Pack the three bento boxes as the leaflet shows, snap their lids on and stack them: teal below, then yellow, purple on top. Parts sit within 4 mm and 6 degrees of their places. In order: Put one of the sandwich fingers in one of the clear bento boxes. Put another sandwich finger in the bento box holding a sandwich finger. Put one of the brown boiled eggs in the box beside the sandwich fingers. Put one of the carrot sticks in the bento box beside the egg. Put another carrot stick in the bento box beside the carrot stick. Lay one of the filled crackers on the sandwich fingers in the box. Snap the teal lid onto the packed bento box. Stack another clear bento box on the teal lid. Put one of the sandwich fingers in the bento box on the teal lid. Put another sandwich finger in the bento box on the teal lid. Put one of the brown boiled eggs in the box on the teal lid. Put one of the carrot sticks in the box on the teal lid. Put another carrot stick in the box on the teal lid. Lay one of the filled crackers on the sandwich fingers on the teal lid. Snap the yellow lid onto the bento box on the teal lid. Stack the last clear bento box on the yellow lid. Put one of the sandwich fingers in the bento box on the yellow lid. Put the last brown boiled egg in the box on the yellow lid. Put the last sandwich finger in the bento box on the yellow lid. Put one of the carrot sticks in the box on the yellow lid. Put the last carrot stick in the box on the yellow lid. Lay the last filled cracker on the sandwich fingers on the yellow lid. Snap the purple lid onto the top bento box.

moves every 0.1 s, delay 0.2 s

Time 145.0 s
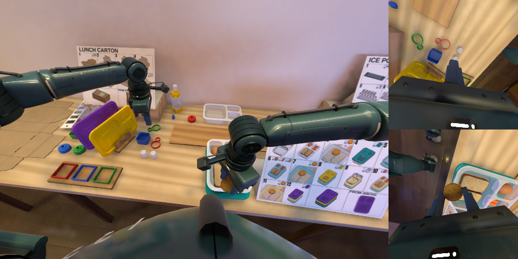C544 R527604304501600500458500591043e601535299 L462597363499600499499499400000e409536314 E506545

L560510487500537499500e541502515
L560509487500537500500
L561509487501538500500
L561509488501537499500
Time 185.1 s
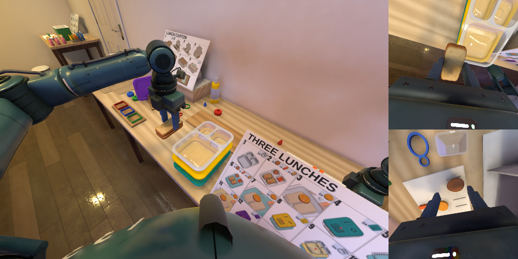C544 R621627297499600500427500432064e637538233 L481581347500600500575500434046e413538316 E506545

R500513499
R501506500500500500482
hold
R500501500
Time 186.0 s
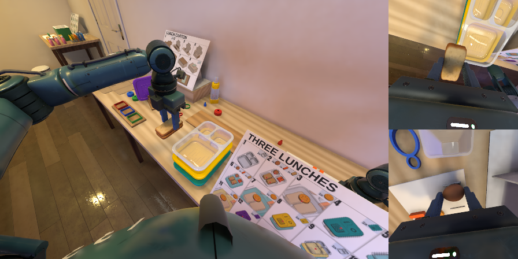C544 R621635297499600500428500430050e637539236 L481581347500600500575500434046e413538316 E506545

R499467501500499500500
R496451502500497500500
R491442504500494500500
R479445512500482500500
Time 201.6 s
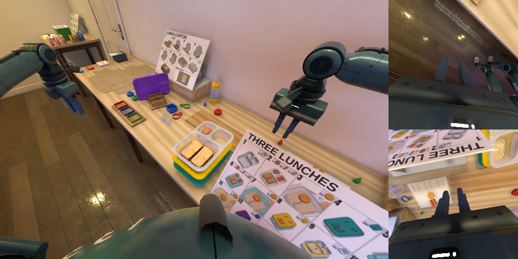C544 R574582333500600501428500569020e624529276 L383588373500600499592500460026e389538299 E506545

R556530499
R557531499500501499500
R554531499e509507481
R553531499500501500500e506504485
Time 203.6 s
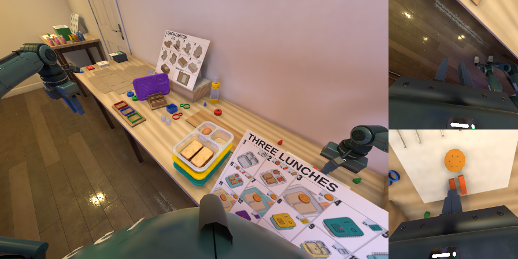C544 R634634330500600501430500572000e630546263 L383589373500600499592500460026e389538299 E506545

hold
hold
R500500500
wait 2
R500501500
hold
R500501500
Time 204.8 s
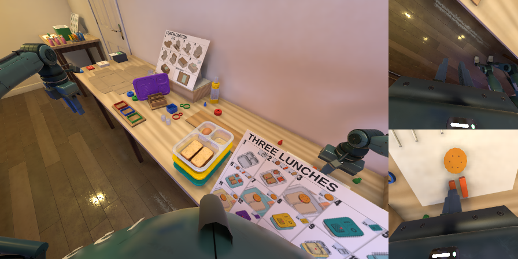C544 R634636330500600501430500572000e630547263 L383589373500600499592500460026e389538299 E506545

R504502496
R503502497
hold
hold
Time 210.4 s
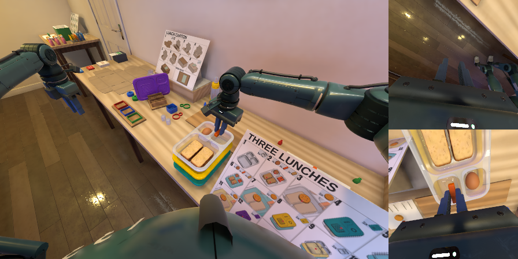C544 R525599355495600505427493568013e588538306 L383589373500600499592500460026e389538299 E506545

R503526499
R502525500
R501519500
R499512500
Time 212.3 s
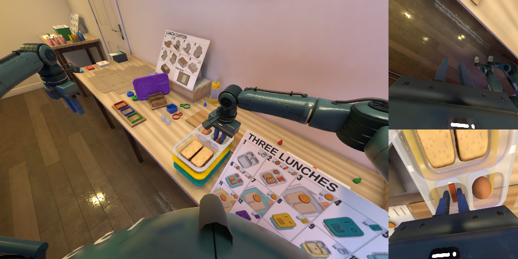C544 R526611354494600505425492566018e588544306 L383589373500600499592500460026e389538299 E506545

R509450504
R517447510499500499508
R534464517499501499500
R550485524e516491492
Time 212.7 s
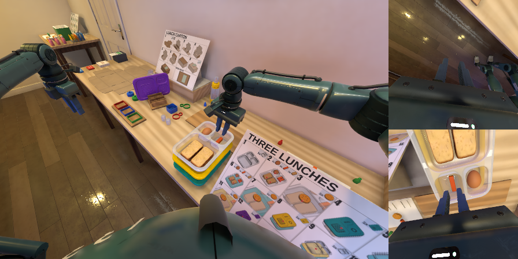C544 R529593356495600505425492566018e590533305 L383589373500600499592500460026e389538299 E506545

R559502527499501499500
R559509528
R558512527
R560512525499501499500
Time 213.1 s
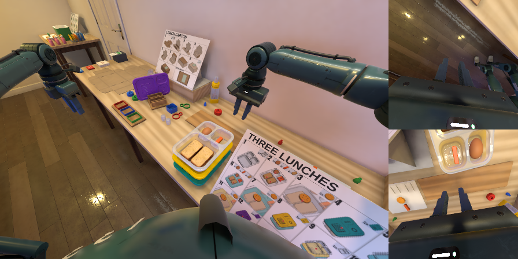C544 R551587366496600504426494567026e596532302 L383588373500600499592500460026e389538299 E506545

R561513516e505505496
R563514505e514504493
R562514490500501498500e526506483
R558513477e535505476
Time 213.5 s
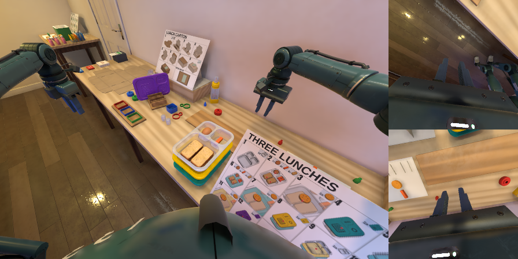C544 R578592375496600502426496567026e600535300 L383589373500600499592500460026e389538299 E506545

R555511466500501499500e542502467
R549510458499501499500
R545512452
R541513451499500499500
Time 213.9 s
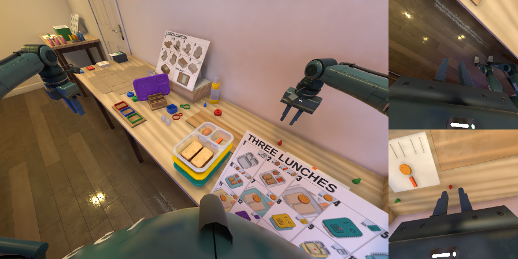C544 R603598364498600502427497568026e617537286 L383589373500600499592500460026e389538299 E506545

R540517452499501499500
R538522455499501499500
R530537465
R521549476e506510484
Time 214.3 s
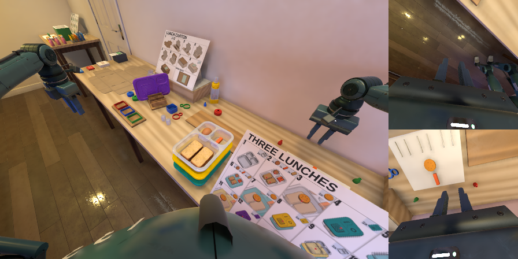C544 R621605343500600501428499569026e630539266 L383589373500600499592500460026e389538299 E506545

R511544488
R504531497
R500517501
R500507501
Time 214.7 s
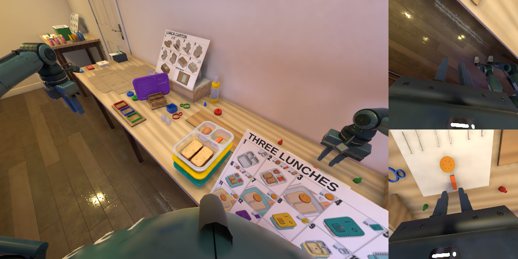C544 R629622333500600501428500569026e631543263 L383588373500600499592500460026e389538299 E506545

hold
hold
R500500500
hold
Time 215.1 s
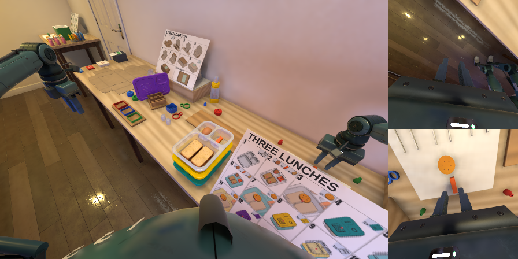C544 R629625334500600501428500569026e630544263 L383588373500600499592500460026e389538299 E506545

R500502500
R500511501
R499521503
R498524503
R498520501
R499512500
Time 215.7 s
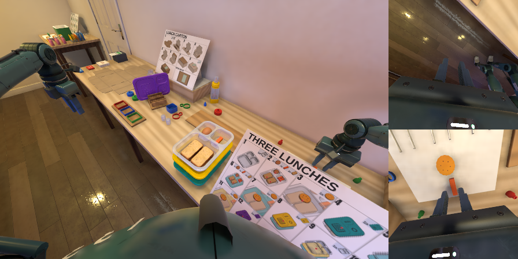C544 R629632335500600500428500569026e629547266 L383588373500600499592500460026e389538299 E506545

R501506500500500500484
hold
R500501500
hold
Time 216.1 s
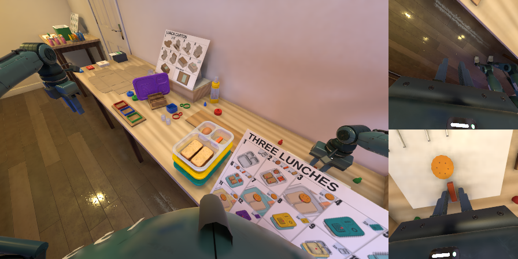C544 R629637335500600500428500569022e628549267 L383588373500600499592500460026e389538299 E506545

R500498500
R500486500
R498470500500500500496
R490454501e506480492
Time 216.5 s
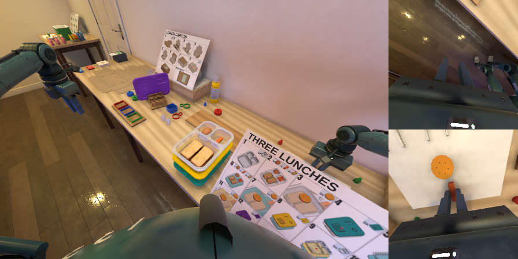C544 R628636335500600500428500569013e628548266 L383588373500600499592500460026e389538299 E506545

R480446502
R464454505500499500500
R450466509
R443476511499499500500
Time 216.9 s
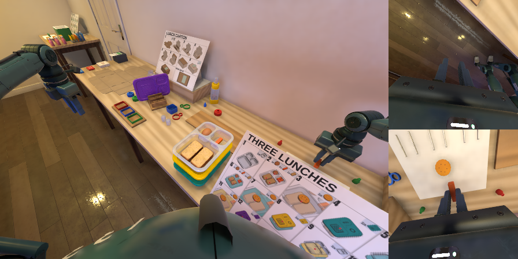C544 R622617336500600501428500569013e631542264 L383590373500600499592500460026e389538299 E506545

R440482512e488494526
R440485510
R439484509500499500500
R439485509
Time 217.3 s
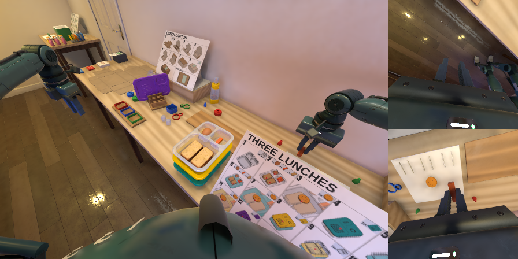C544 R597606340501600500427500568013e626538274 L383589373500600499592500460026e389538299 E506545

R439485510e476494532
R439483512500499501500e472492533
R441483512e468494533
R441484511e464495532
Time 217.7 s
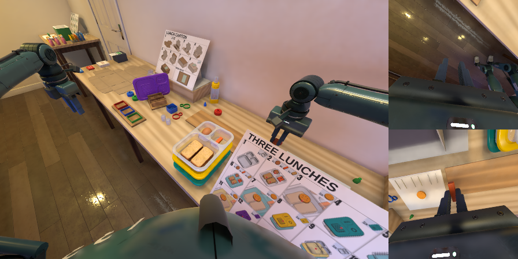C544 R570599344501600500426500567013e615536288 L383589373500600499592500460026e389538299 E506545

R440487511500499500500e461494530
R438493511e455498530
R444502510e457500524
R463513507e470505516
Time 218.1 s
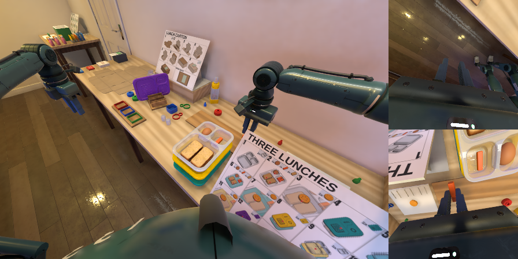C544 R543593349501600500425500566013e597535302 L383589373500600499592500460026e389538299 E506545

R485518504e488510505
R496515501
hold
R500501500
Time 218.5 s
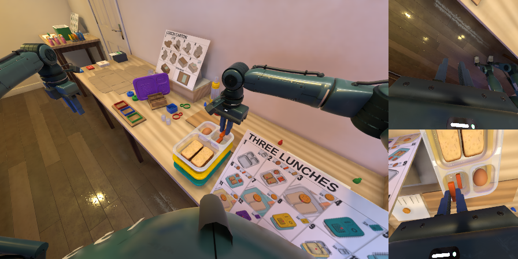C544 R530598352500600500425500566013e589537306 L383589373500600499592500460026e389538299 E506545

hold
hold
hold
hold
R500509500
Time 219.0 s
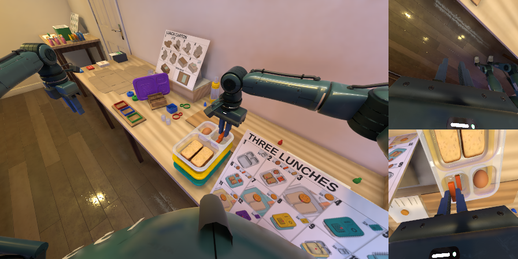C544 R529599352500600500425500566013e589537306 L383588373500600499592500460026e389538299 E506545

R500518500
R499523499
R499521499
R500517500
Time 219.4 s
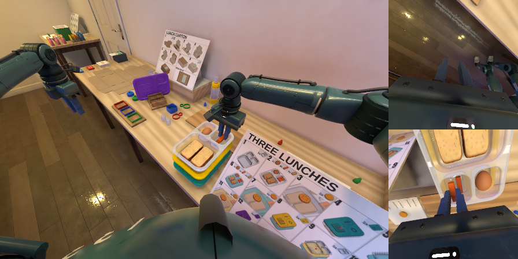C544 R529605352500600500425500566013e588541306 L383589373500600499592500460026e389538299 E506545

R501510501
R501506500
R500503500
R500501500
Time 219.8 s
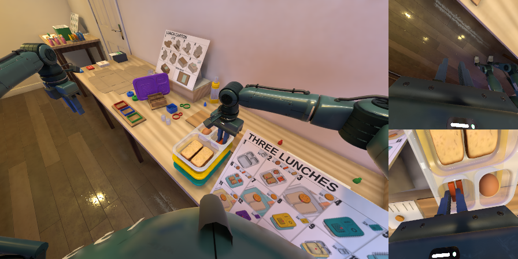C544 R530610352500600500425500566013e588544306 L383589373500600499592500460026e389538299 E506545

hold
hold
R500500500500499500515
R500500500500499500505
hold
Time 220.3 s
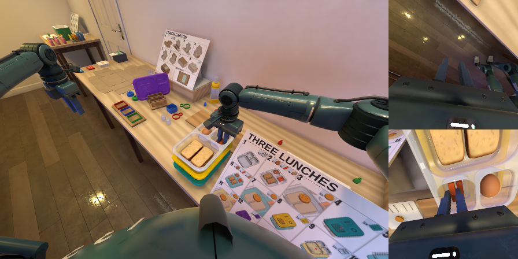C544 R530611352500600500425500566013e588544306 L383589373500600499592500460026e389538299 E506545

hold
R500497500
R500491501
R501480501
R501468500e503481500
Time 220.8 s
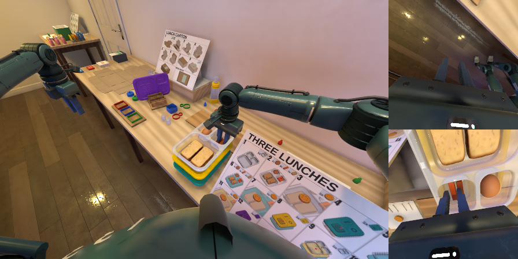C544 R530610352500600500425500566018e588543306 L383589373500600499592500460026e389538299 E506545

R513466496500501500500
R535475489
R552490484499502500540
R558506483
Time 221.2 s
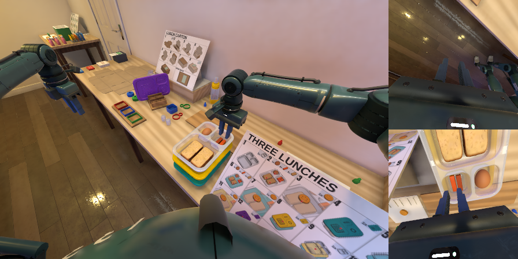C544 R534598351500600501425500566018e596537303 L383589373500600499592500460026e389538299 E506545

R558515482500501500500e543504467
R558516481500502500500e540502464
R559516480
R559517481499502500500
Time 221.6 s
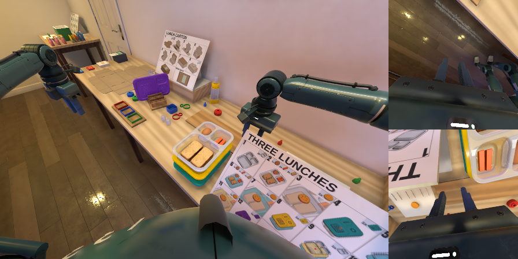C544 R559600343500600501427500568046e615537288 L383589373500600499592500460026e389538299 E506545

R557517483
R557516483500502500500
R558516482
R561517481500502499500e517499463
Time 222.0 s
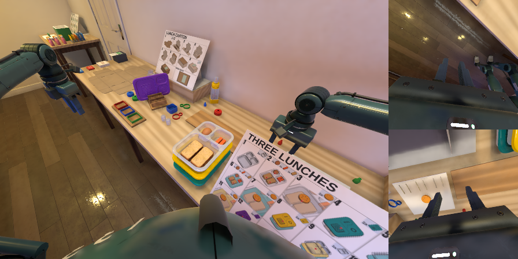C544 R585607335500600500429500570058e627540271 L383589373500600499592500460026e389538299 E506545

R559522482e513499467
R554528483500501500500e509502473
R541531486500501500500
R521529492
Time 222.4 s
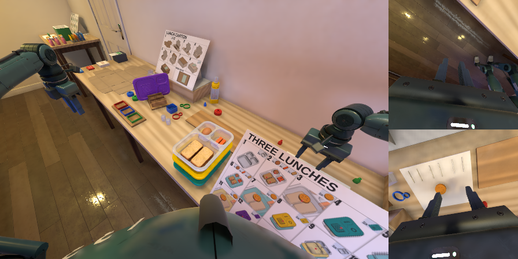C544 R611616327500600500430500572058e633540257 L383588373500600499592500460026e389538299 E506545

R507521497
R502511500
R501504501
hold
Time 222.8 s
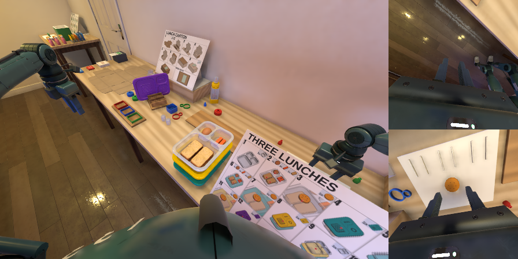C544 R620627323500600500431500572058e633543256 L383589373500600499592500460026e389538299 E506545

hold
hold
R500511498500501500500
R500522496
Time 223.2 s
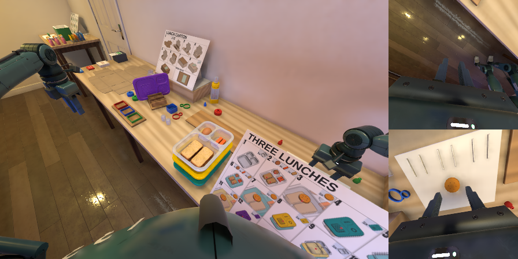C544 R620628324500600500431500572058e633543256 L383589373500600499592500460026e389538299 E506545

R500524497
R501519499
R500513500
R500507500500500500481
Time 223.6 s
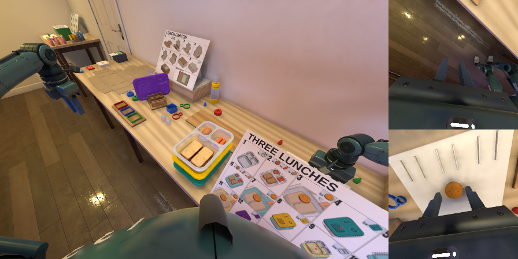C544 R620637323500600500431500573058e632546258 L383589373500600499592500460026e389538299 E506545

R500503501
hold
hold
R500497500
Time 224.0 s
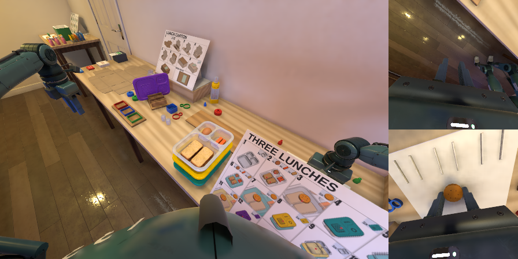C544 R620639323500600500431500573043e632547259 L383589373500600499592500460026e389538299 E506545

R500485500
R499469501
R499452502
R496442503
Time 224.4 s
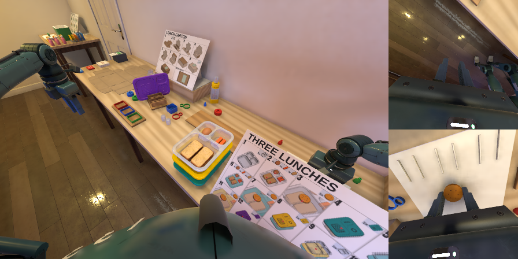C544 R620632323500600501431500573043e633544256 L383589373500600499592500460026e389538299 E506545

R486441508499499500500
R473447514499497500500e498486511
R458461522500496500500e493489525
R449477527500495500500e487495537
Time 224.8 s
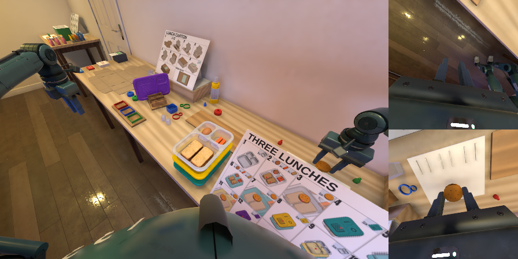C544 R613607327500600501430500571043e633538255 L383589373500600499592500460026e389538299 E506545

R444486529499495500500e482498543
R442489529500495500500e477497546
R440489526500494500500e474496544
R439488523500494501500
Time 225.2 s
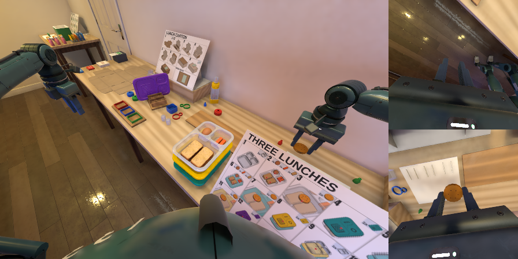C544 R590599339501600500425500566043e626537274 L383589373500600499592500460026e389538299 E506545

R437488518501494501500
R436489511500494500500
R436489505500495500500e466493531
R435488500500495500500
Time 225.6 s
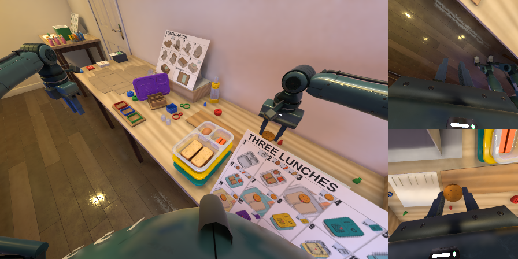C544 R562594346500600500419500559043e612535291 L383589373500600499592500460026e389538299 E506545

R434488495500494500500
R434489492500494501500
R435490489500495501500e459493521
R437493486500495500500
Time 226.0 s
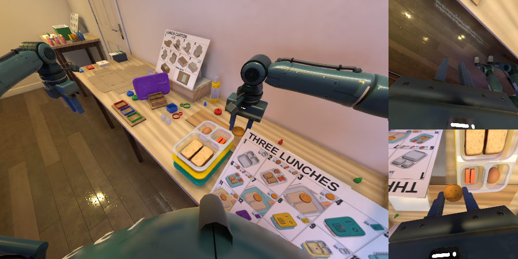C544 R533588345500600500414500551043e595532303 L383588373500600499592500460026e389537299 E506545

R441508487501495500500
R448524489500495501500
R469531495
R489529499
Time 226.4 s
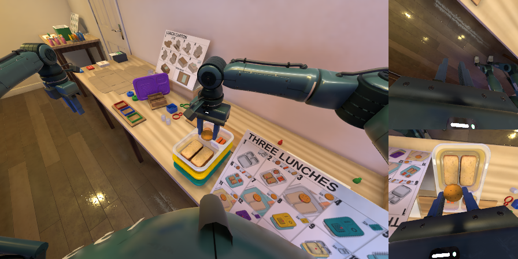C544 R507592339500600500411500545043e576534310 L383588373500600499592500460026e389538299 E506545

R499518500
R501507500
hold
R500500500
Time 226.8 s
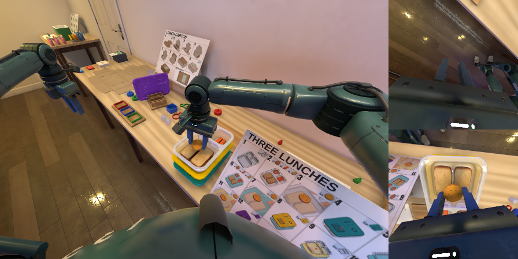C544 R504600339500600500410500544043e574539310 L383588373500600499592500460026e389538299 E506545

hold
hold
R500500500
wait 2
R499509498
R499518497e498506500
R499517498
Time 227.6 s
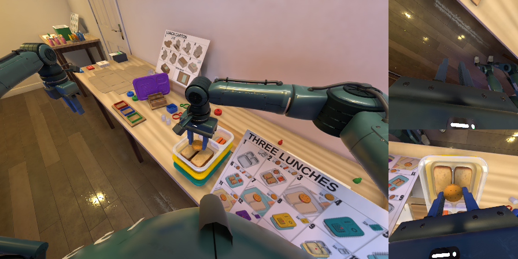C544 R504602339500600500410500544043e574539310 L383588373500600499592500460026e389538299 E506545

R500511500
R500506500
R500503500
hold
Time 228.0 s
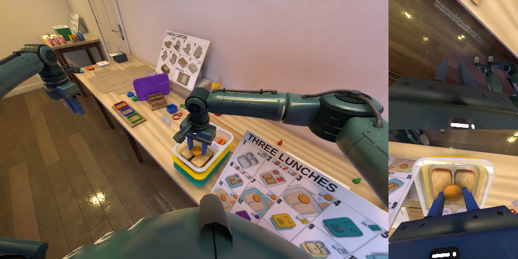C544 R504608338500600500410500544043e573542310 L383589373500600499592500460026e389538299 E506545

hold
R500500500
hold
R500500500500500500514
R500500500500500500510
hold
